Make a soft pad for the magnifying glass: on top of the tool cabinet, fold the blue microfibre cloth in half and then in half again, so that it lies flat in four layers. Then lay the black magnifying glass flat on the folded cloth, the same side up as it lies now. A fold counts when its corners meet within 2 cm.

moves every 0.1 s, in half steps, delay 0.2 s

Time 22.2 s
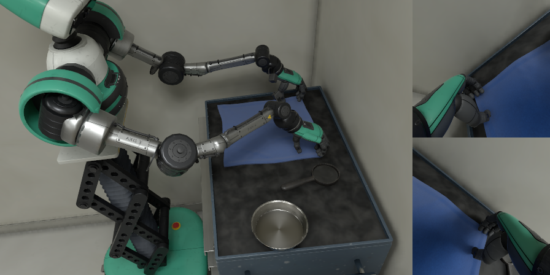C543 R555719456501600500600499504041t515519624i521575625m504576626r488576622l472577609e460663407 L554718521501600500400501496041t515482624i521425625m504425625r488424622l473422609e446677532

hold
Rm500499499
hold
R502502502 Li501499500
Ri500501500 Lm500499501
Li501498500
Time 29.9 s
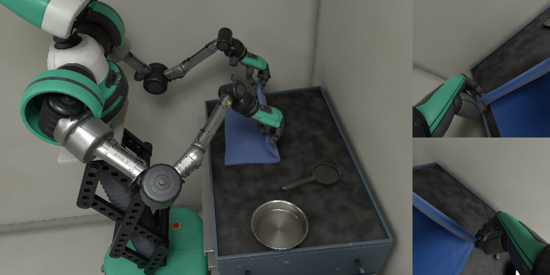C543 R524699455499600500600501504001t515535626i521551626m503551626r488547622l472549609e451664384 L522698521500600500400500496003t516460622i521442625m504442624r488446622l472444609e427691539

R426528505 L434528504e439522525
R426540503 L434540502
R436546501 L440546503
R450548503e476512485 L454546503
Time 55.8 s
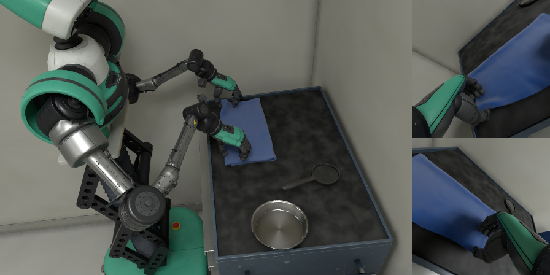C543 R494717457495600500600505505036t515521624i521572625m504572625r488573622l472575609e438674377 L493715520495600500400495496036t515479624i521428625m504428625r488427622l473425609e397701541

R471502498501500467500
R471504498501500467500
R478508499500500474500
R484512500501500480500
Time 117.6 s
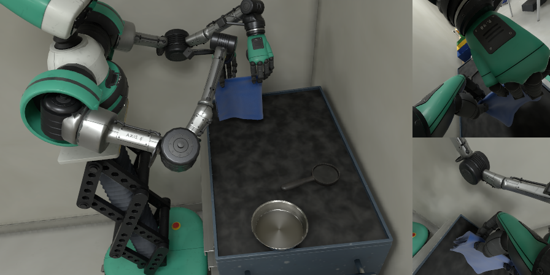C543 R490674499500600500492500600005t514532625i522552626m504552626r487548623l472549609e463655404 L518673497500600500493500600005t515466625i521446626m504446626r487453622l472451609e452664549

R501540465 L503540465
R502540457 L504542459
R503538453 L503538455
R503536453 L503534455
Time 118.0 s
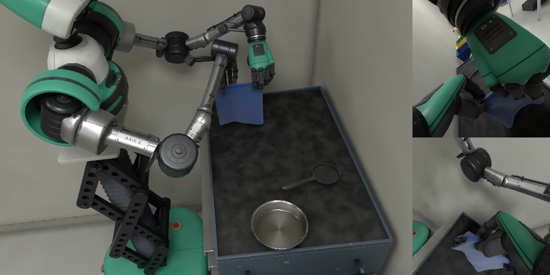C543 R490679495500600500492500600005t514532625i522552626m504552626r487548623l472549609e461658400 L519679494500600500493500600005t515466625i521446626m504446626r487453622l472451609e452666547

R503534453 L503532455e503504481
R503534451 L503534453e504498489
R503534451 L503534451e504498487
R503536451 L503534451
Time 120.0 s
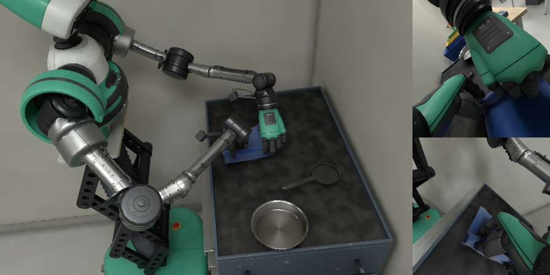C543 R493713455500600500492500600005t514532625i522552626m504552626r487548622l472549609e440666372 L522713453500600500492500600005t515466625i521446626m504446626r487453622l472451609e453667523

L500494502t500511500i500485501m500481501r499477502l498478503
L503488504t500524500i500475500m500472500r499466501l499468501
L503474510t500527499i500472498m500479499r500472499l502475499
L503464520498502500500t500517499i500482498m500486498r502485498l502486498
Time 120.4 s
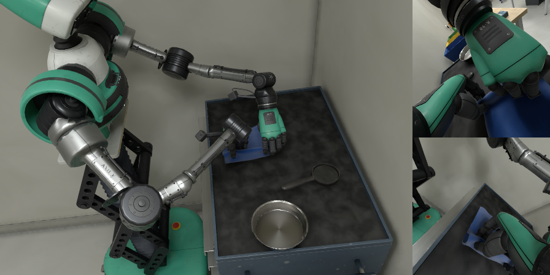C543 R493713455500600500492500600005t514532625i522552626m504552626r487548622l472549609e440666372 L522712453500600500492500600012t515467625i521441626m504439626r486443623l470441612e454667523

L503466534490506499500t500506499m500494499r502494498l502492498
L505476546482510501500i500499500
L504488556476512502500
R500500500 L505494560472514502500r500499500
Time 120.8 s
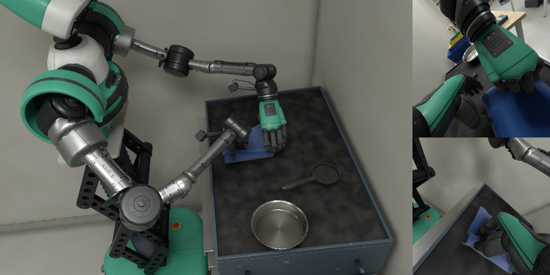C543 R493713455500600500492500600005t515532625i522552626m504552626r488547622l472549609e440666372 L522706457500600497494503600062t515492624i521414625m504415625r487416622l472415610e454667526

L505498562470516502500
L505500562470518502500
L503502560474514502500
L503506560478510501500
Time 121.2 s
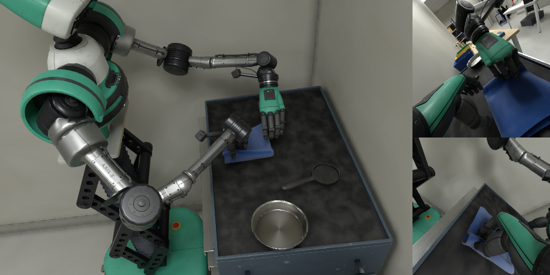C543 R493713455500600500492500600005t515532625i522552626m504552626r488547622l472549609e440666372 L524704469498598478504522597063t515492624i521415625m504415625r488414621l472412610e452669533

L500512553488506502500
L498514541
L497510523
hold
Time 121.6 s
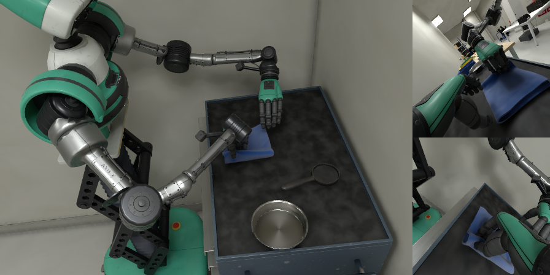C543 R493713455500600500492500600005t515532625i522552626m504552626r488547622l472549609e440666372 L524705481495593463512537592063t515492624i521415625m504415625r488414621l472412610e452669537

L500500500500500500500
hold
hold
L494520499496500501500
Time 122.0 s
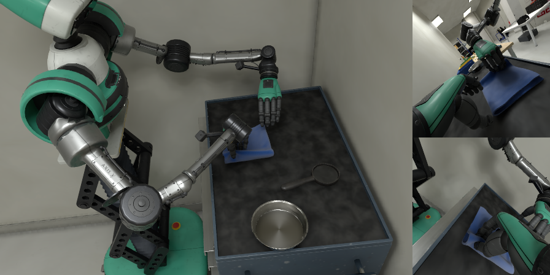C543 R493713455500600500492500600005t515532625i522552626m504552626r488547622l472549609e440666372 L524707484495593463512537592063t515492624i521415625m504415625r488414621l472412610e452669538

L490540498492500501500
L490540498490500501500
L493526497492500501500
L495514495496500501500
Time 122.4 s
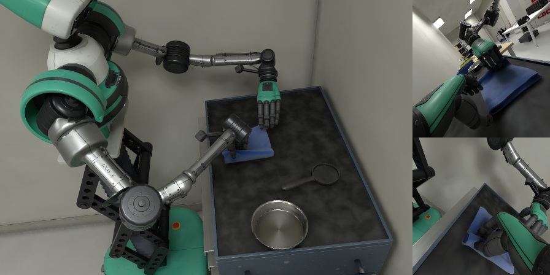C543 R493713455500600500492500600005t515532625i522552626m504552626r488547622l472549609e440666372 L523711483494592461512540591063t515492624i521415625m504415625r488414621l472412610e451670538

L497504492
L498498488
L498496486
L498492484
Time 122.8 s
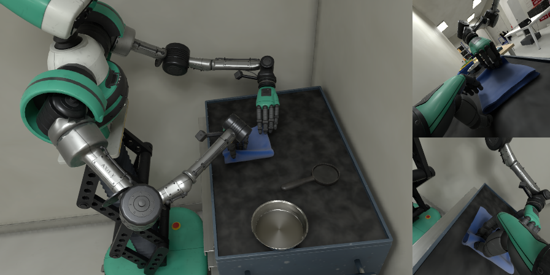C543 R493713455500600500492500600005t515532625i522552626m504552626r488547622l472549609e440666372 L522714482494590457512543589063t515492624i521415625m504415625r488414621l472412610e450671536

L495488482
L495484482
L494480485
L494474489
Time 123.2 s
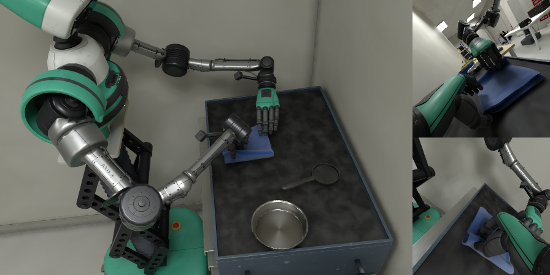C543 R493713455500600500492500600005t515532625i522552626m504552626r488547622l472549609e440666372 L521713479494590457512543589063t515492624i521415625m504415625r488414621l472412610e450672536

L497474492
L499484496
hold
hold
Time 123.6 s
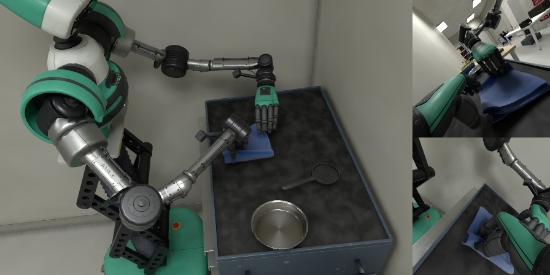C543 R493713455500600500492500600005t515532625i522552626m504552626r488547622l472549609e440666372 L520708476494590457512543589063t515492624i521415625m504415625r488414621l472412610e449673536

hold
L500500502502500500500t500496500i500504500m500503500r500503500l500502500
L500502502506500499500t500494500i500506500m500505500r500505500l500504500
L501502504508500499500t500494500r500505500
L501502504508500499500t500495500i500505500m500505500r500505500l500503500
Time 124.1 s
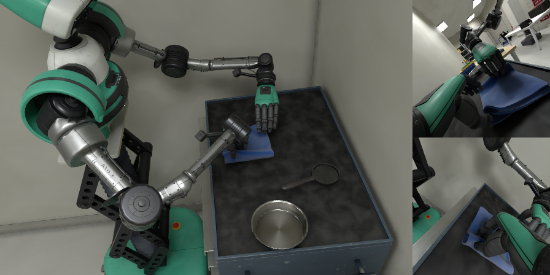C543 R493713455500600500492500600005t515532625i522552626m504552626r488547622l472549609e440666372 L520708476494590458512543590061t515492624i521416625m504415625r488415621l472413610e449673536

L501504504508500499500t500496500i500505500m500505500r500505500l500503500
L501504504508500499500t500496500i500505500m500505500r500505500l500503500
L501504506508500499500t500496500i500504500m500505500r500505500l500503500
L501502506508500499500t500496500i500504500m500505500r500505500l500503500
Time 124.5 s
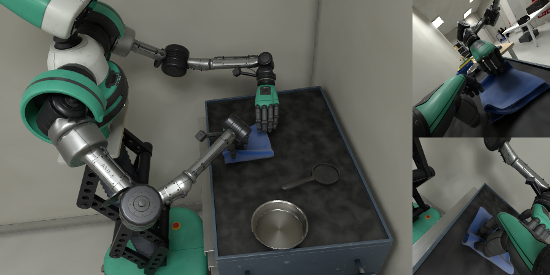C543 R493713455500600500492500600005t515532625i522552626m504552626r488547622l472549609e440666372 L521708477495593463512537592047t515485624i521423625m504422625r488421621l472418610e450672536

L499502504506500499500t500497500i500504500m500504500r500505500l500503500
L499502504506500499500t500496500i500504500m500504500r500505500l500503500
L501504504508500499500i500504500m500504500r500505500l500503500
L501502504508500499500t500496500i500504500m500504500r500505500l500504500
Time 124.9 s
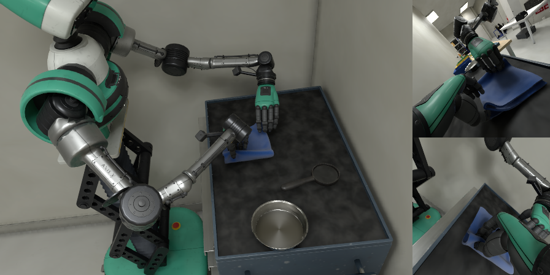C543 R493713455500600500492500600005t515532625i522552626m504552626r488547622l472549609e440666372 L521709478495595468512532594037t515480624i521428625m504428625r488428621l472422610e450672537

L501502504508500499500t499496500i500504500m500504500r500505500
L501502504508500499500i500504500m500504500r500505500l500504500
L501502504508500499500t500496500i500504500m500504500r500505500l500504500
L499502506508500499500t500496500i500504500m500504500r500505500l500504500
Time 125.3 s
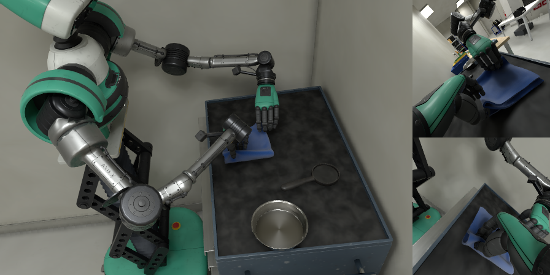C543 R493713455500600500492500600005t515532625i522552626m504552626r488547622l472549609e440666372 L521710479496596473512527595028t515476624i521433625m504433625r488434622l472426610e450672537

L499500506t500496500i500504500m500505500r500505500l500505500
L501500506t500496500i500504500m500505500r500505500l500505500
L501502506t500496500i500504500m500505500r500505500l500506500
L501500506t500496500i500504500m500505500r500505500l500506500
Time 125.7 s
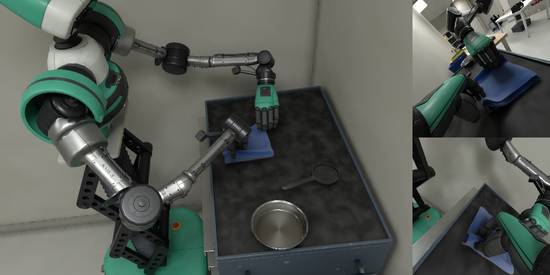C543 R493713455500600500492500600005t515532625i522552626m504552626r488547622l472549609e440666372 L521711481497598478513522597018t515472624i521438625m504438625r488441622l472431610e450671538

L501500504t500496500i500504500m500505500r500505500l500506500
Lt500496500i500505500m500505500r500505500l500506500
Lt500496500i500505500m500505500r500505500l500506500
Lt500495500i500505500m500505500r500505500l500506500
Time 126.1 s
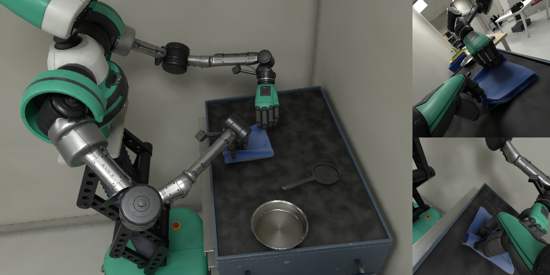C543 R493713455500600500492500600005t515532625i522552626m504552626r488547622l472549609e440666372 L521711482497597478513522597008t515467624i521443625m504445625r488447622l472439610e450671538

Lt500494500i500506499m500506500l501506499
Lt500493499i500507498l501506499
Li500505498m500503498
Lt500487496i499508497m501504497
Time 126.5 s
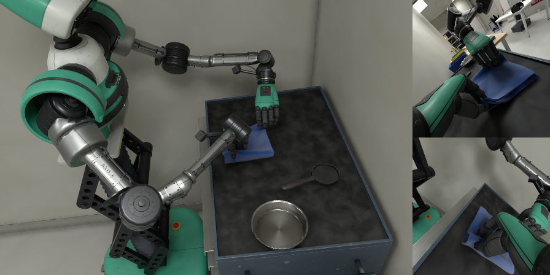C543 R493713455500600500492500600005t515532625i522552626m504552626r488547622l472549609e440666372 L521711482497597478513522597002t515465625i521446626m504450626r488453622l472447609e450671538

R500498500t501513496i499496499m500500499r499506501l498506501 Lt501481494i498511496m501506497
R500496500t501496499i500514501m499516500r499516501l497520502 Lt501481493i498512496
R500492500t500482499i500523500m500527500r499531501l500527501 Lm500506497
R498490502500504500500t500478499i500527498m500522499r500529499l501526499
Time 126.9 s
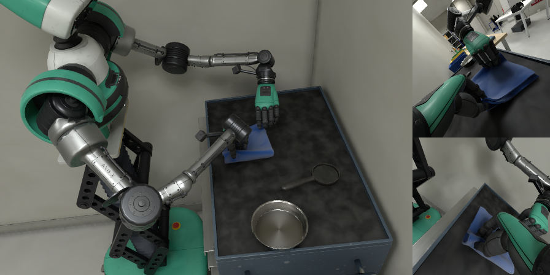C543 R493713455500600500492500600006t514532625i521553626m504553626r487549622l472550610e440666372 L521711482497597478513522597000t515464625i521447626m504450626r488453622l473451609e450671538

R499480504504512499500t500483499i499520498m500515499r501518498
R499470506506524499500t500493500i500509499r501507498l502509498
R498466510508530499500i500502500
R496470513508534497500r500501500
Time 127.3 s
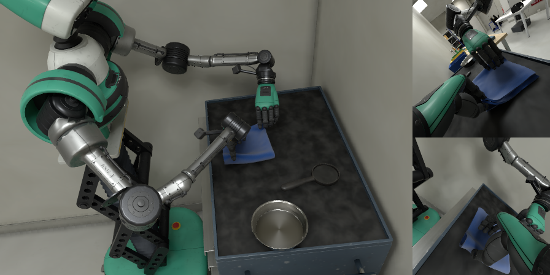C543 R493711455500600501496499600052t515513624i521581625m504579625r487581622l471581610e440665371 L521711482497597478513522597000t515465625i520448626m503452626r488453622l473451609e450671538

R496484517507536495500
R497496521507536495500
R495502523507536493500
R493504523507536493500
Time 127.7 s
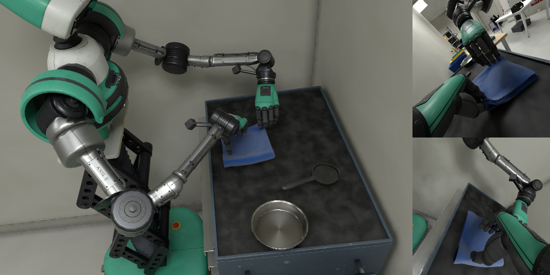C543 R493705458503600506520494598057t515511625i521583625m504583625r487583622l473585609e436664367 L521711482497597478513522597000t515465625i520448626m503452626r488453622l473451609e450671538

R493504523507534493500
R493504523507534493500
R492504525507536491500
R492504525507536491500
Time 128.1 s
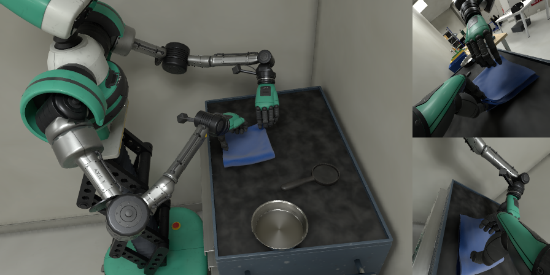C543 R492706463509599509544487589057t515511625i521583625m504583625r487583622l473585609e433667366 L521711482497597478513522597000t515465625i520448626m503452626r488453622l473451609e450671538

R494504525507536493500
R495504523507536493500
R493506523505536493500e487540532
R494506525505534493500
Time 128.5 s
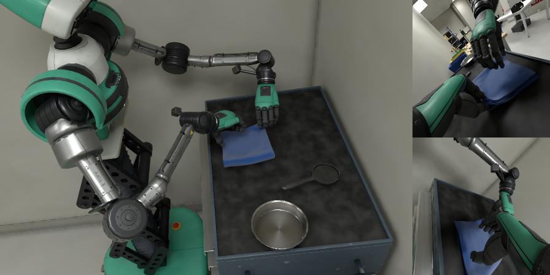C543 R491706468517598511565480574057t515511625i521583625m504583625r487583622l473585609e429674370 L521711482497597478513522597000t515465625i520448626m503452626r488453622l473451609e450671538

R494504525505534491500
R494504525507536491500
R492504525507536493500
R492506525505536493500
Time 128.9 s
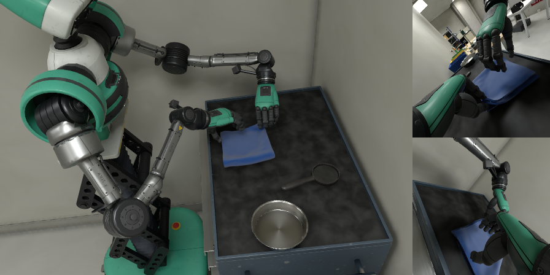C543 R490707473525596510580474554057t515511625i521583625m504583625r487583622l473585609e426683378 L521711482497597478513522597000t515465625i520448626m503452626r488453622l473451609e450671538

R494506525505536491500
R494506525505534491500
R495504523505530493500
R495502519503526495500
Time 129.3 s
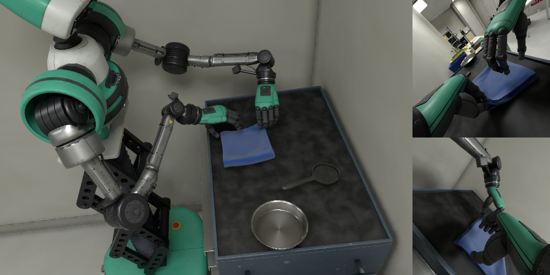C543 R489708479532594508590467529057t515511625i521583625m504583625r487583622l473585609e421692390 L521711482497597478513522597000t515465625i520448626m503452626r488453622l473451609e450671538

R496502513501518496500
hold
R500500500500500500500
L500500500
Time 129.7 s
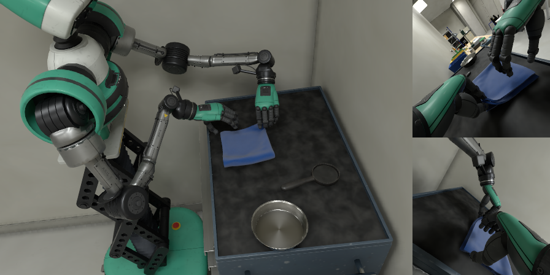C543 R488709482537593504592463511057t515511625i521583625m504583625r487583622l473585609e419696400 L521711482497597478513522597000t515465625i520448626m503452626r488453622l473451609e450671538

hold
R500500500
R500512502
R498530502
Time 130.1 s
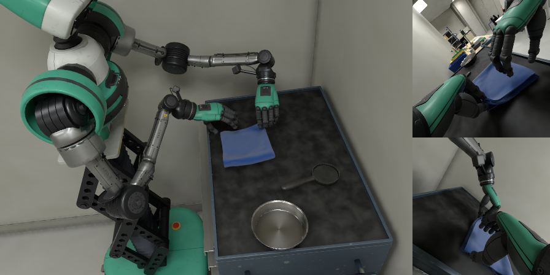C543 R488709482537593504592463511057t515511625i521583625m504583625r487583622l473585609e419696400 L521711482497597478513522597000t515465625i520448626m503452626r488453622l473451609e450671538

R498536500
R500530500e497500494
R504518499e503498495
R508506501
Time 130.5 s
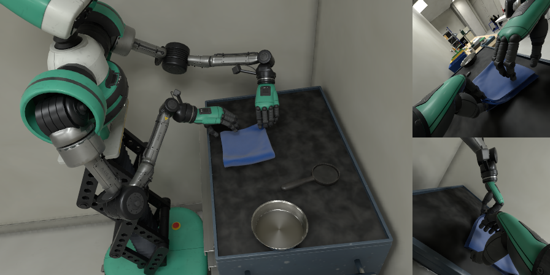C543 R488713483537593504592463511057t515511625i521583625m504583625r487583622l473585609e417697400 L521711482497597478513522597000t515465625i520448626m503452626r488453622l473451609e450671538

R510500502
R514500502
R514496500t501500500
R514490500
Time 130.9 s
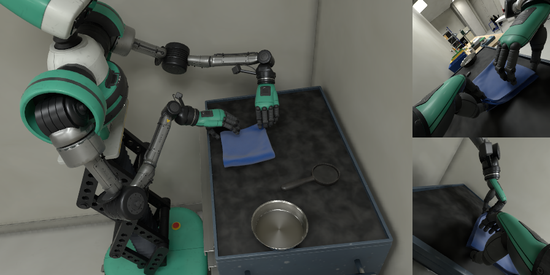C543 R489716483537593504592463511057t515511625i521583625m504583625r487583622l473585609e418696399 L521711482497597478513522597000t515465625i520448626m503452626r488453622l473451609e450671538

R512484500
R512482500
R510480501
R508478501
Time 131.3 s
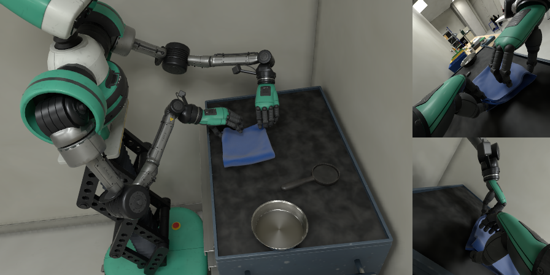C543 R492714483537593504592463511057t515511625i521583625m504583625r487583622l473585609e420696400 L521711482497597478513522597000t515465625i520448626m503452626r488453622l473451609e450671538

R506478499
R504482499
R502490500
hold
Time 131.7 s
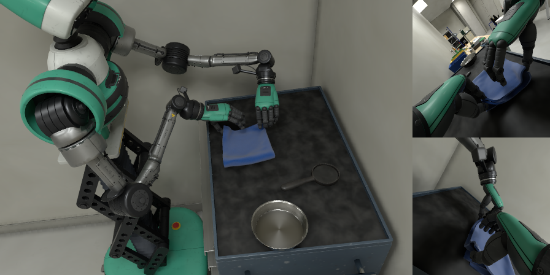C543 R494710483537593504592463511057t515511625i521583625m504583625r487583622l473585609e422696401 L521711482497597478513522597000t515465625i520448626m503452626r488453622l473451609e450671538

hold
R498502500500500502500t500504500i500496500m500496500r500495500l500494500
R496504499501500504500t500505500i500495500m500495500
R494504499499500506500i500495500m500495500r500495500l500494500
R494504499499500506500t500504500i500495500m500495500r500495500l500494500
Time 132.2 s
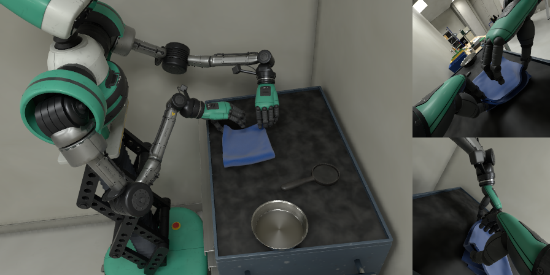C543 R495709483537593504592463511055t515511625i521582625m504582625r487582622l473583609e422695402 L521711482497597478513522597000t515465625i520448626m503452626r488453622l473451609e450671538

R496504501499500506500t500504500i500495500m500495500r500495500l500494500
R496504499499500506500t499504500i500495500m500495500r500495500l500494500
R496502499499500506500t499504500i500495500m500495500r500495500l500495500
R494502499499500506500t500505500i500495500m500495500r500495500l500495500
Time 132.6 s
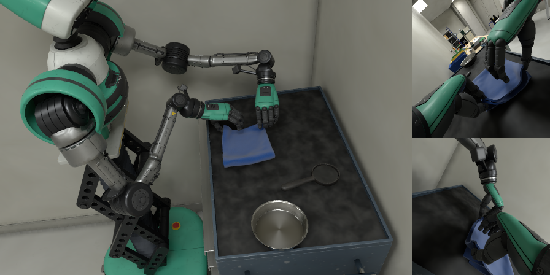C543 R493710483532595504594467511043t516517625i521575625m504575625r487575622l472575609e422696402 L521711482497597478513522597000t515465625i520448626m503452626r488453622l473451609e450671538

R494502499501500506500t500505500i500495500m500495500r500495500l500495500
R496502499501500506500t500505500i500495500m500495500r500495500l500495500
R496502499499500506500t500505500i500495500m500495500r500495500l500495500
R496502501499500506500t500506500i500495500m500495500r500495500l500495500
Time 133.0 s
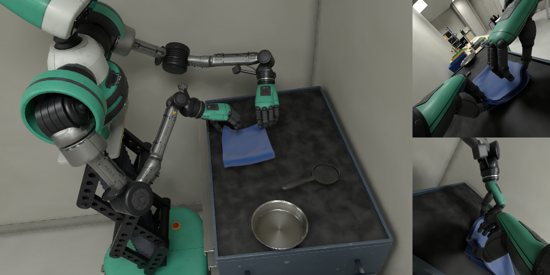C543 R492711483528596503595472511031t515522625i521568625m504568625r487569622l472568609e422696403 L521711482497597478513522597000t515465625i520448626m503452626r488453622l473451609e450671538

R496500501499500504500t500506500i500495500m500495500r500495500l500495500
R494500501499500506500t500506500i500494500m500495500r500495500l500495500
R494502501499500506500t500506500i500494500m500495500r500495500l500495500
R494502499499500506500t500506500i500494500m500495500r500495500l500495500
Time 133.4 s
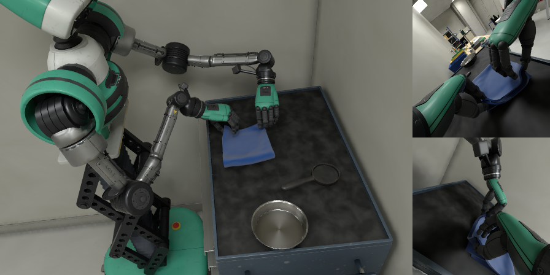C543 R491711482524597503596476511018t515529625i521562626m504562625r487562622l472562609e422696403 L521711482497597478513522597000t515465625i520448626m503452626r488453622l473451609e450671538

R494502499t500506500i500494500m500495500r500495500l500495500
R494500499t500506500i500494500m500495500r500494500l501495500
Rt500507499i500493499m500495500r500494500l501495500
R498500498t500509499i500492498m500494500r500494500l500495500
